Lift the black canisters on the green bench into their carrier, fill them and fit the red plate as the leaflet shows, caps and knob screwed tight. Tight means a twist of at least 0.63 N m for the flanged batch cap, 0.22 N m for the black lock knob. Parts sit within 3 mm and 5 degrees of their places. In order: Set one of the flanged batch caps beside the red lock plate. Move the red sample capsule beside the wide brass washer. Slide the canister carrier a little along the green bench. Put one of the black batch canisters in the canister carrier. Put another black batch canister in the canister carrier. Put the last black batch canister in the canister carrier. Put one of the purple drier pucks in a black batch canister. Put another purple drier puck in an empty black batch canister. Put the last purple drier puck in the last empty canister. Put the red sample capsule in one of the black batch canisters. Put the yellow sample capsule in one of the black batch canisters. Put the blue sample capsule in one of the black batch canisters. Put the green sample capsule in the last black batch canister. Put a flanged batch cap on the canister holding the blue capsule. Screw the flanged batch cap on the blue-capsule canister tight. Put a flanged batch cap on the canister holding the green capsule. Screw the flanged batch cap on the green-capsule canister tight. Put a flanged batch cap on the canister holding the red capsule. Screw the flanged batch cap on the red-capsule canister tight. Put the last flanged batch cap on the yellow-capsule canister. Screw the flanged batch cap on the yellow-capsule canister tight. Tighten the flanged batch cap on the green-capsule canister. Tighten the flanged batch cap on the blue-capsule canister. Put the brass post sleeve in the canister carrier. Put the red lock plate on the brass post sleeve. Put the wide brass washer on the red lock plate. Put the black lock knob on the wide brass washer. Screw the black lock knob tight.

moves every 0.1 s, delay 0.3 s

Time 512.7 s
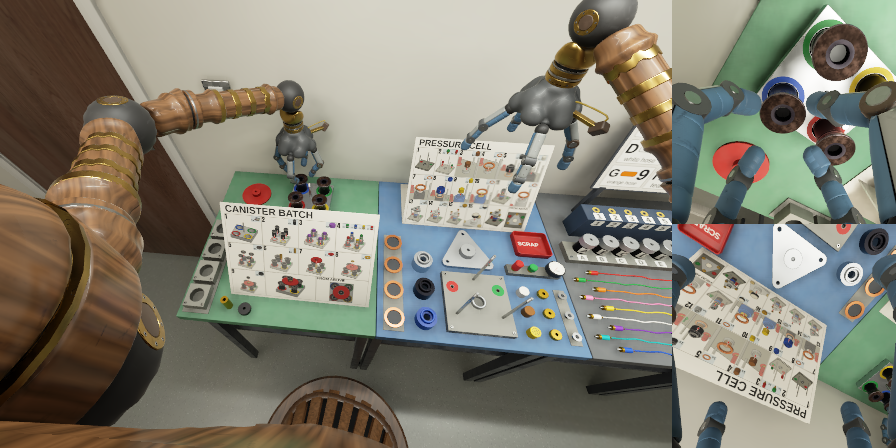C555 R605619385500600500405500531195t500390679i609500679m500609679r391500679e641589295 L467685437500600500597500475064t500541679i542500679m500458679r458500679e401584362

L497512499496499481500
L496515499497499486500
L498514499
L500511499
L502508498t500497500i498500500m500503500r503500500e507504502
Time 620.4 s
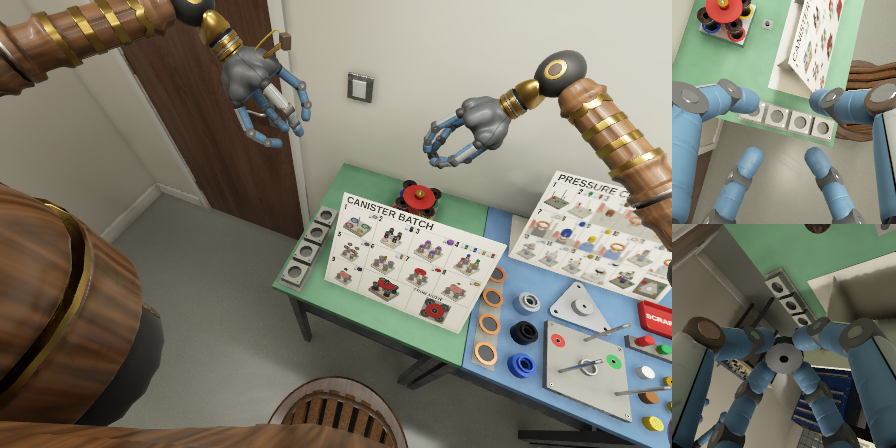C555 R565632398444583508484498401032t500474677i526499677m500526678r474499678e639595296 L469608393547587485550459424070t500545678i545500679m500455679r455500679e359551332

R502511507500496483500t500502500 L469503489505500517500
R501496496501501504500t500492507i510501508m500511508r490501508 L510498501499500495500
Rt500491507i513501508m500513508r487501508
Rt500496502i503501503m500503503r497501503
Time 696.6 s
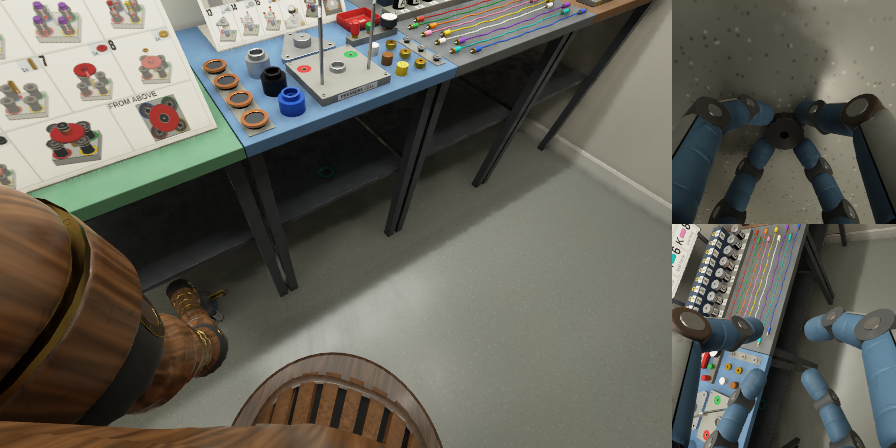C555 R614489381524564573498575434060t500460679i539500678m500540679r461500679e648508266 L368804346501600500596499471033t500527681i526501680m500474680r473500680e425671286

hold
Li473499484
hold
hold
L500499499
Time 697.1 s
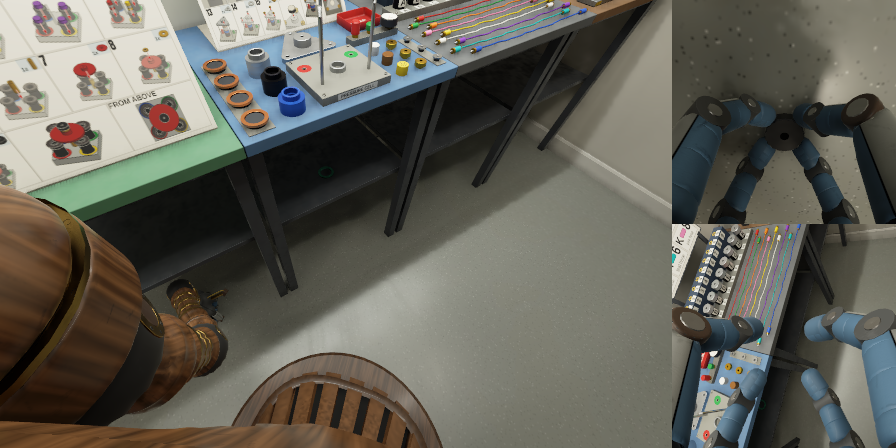C555 R614489381524564573499575434060t500460679i539500678m500540679r461500679e648508266 L368805346501600500596499471031t500526678i525501678m500475678r474500678e425671286

L500496499
L500493499
L500492500
hold
L500498500
Li473498484m499526485
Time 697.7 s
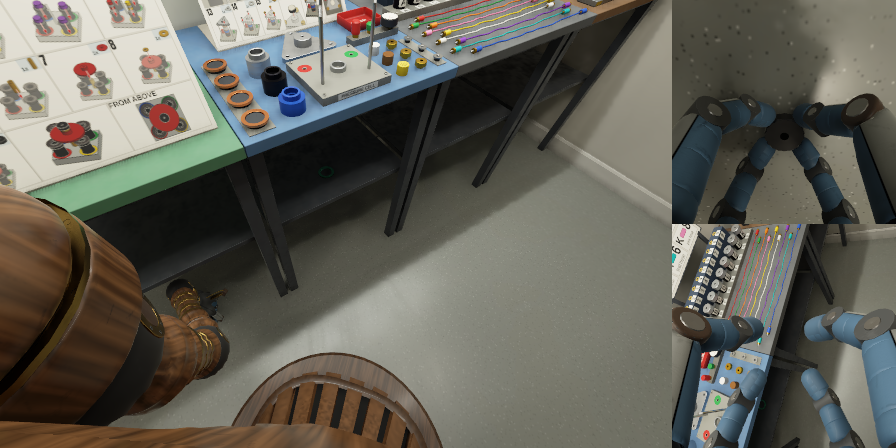C555 R614489381524564573499575434060t500460679i539500678m500540679r461500679e648508266 L368803346500600500596500471031t500526678i525501678m500475678r474500678e426672284

hold
hold
hold
hold
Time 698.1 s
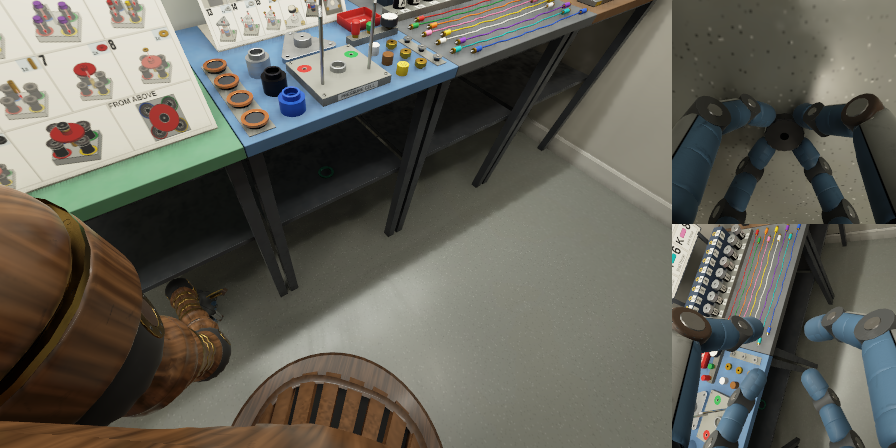C555 R614489381524564573499575434060t500460679i539500678m500540679r461500679e648508266 L368802346500600500596500471031t500526678i525500678m500475678r474500678e427672284

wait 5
B498497501
B492490505
B483480511
B475469516
B469461519
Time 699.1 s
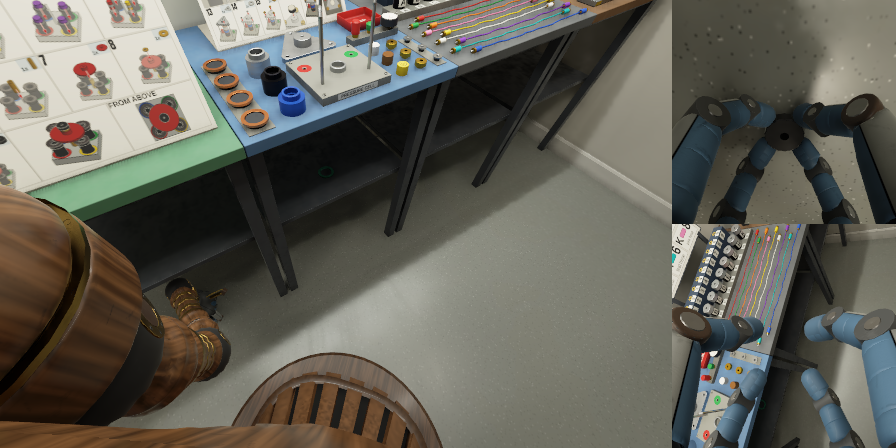C555 R614489381524564573499575434060t500460679i539500678m500540679r461500679e649508265 L369802345500600499596500471031t500526678i525500678m500475678r474500678e427672282

B466456522
B464454524
B464454524
B467458522
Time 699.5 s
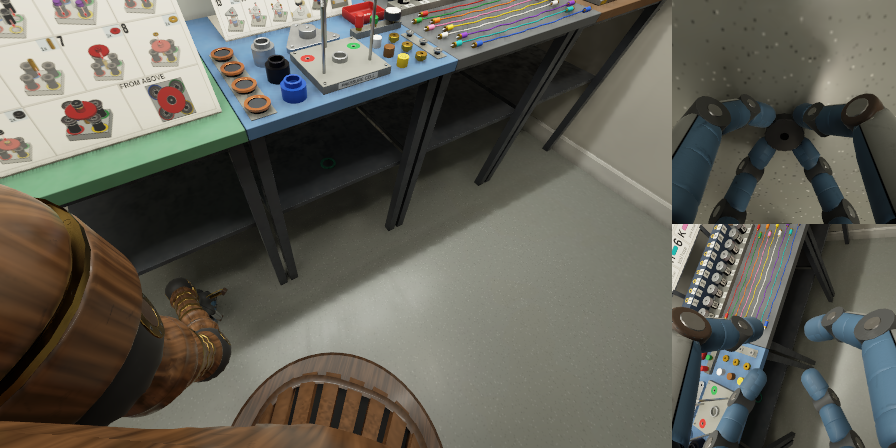C555 R614489381524564573498575434060t500460679i539500678m500540679r461500679e650508264 L368802346500600500596500471031t500525678i525500678m500475678r474500678e428672281

Li473497484 B472464519
B478472514
B485481510
hold
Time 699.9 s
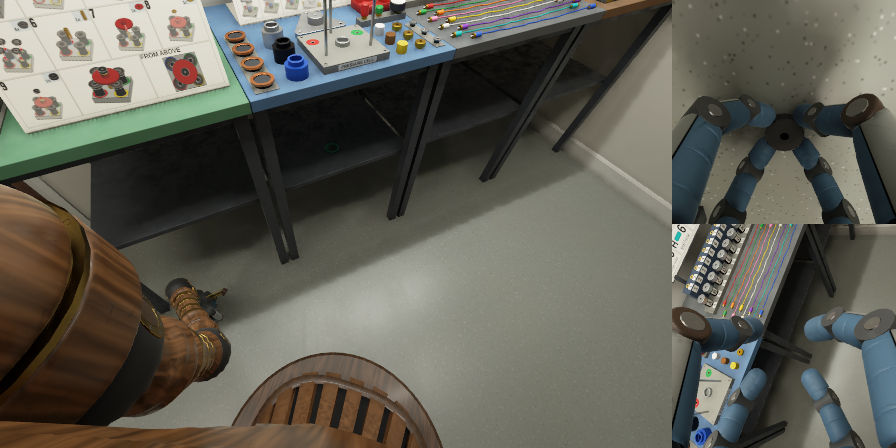C555 R614489381524564573498575434060t500460679i539500678m500540679r461500679e649508266 L368802346500600500596500471031t500525678i525500678m500475678r474500678e427672282

B502500504
B509503510
B517504518
B524505525
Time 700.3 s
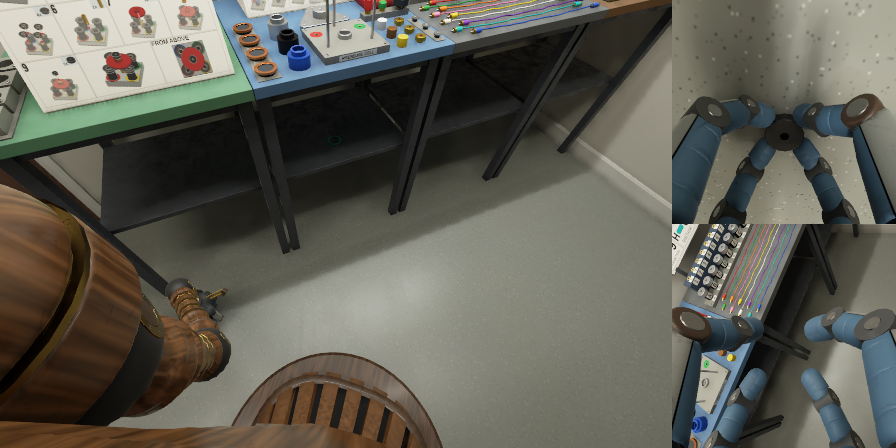C555 R614489382523564573498575434060t500460679i539500678m500540679r461500679e647508268 L368802347500600500596500471031t500525678i525500678m500475678r474500678e426672285

B530506532
B535508539
B540510545
B545512551
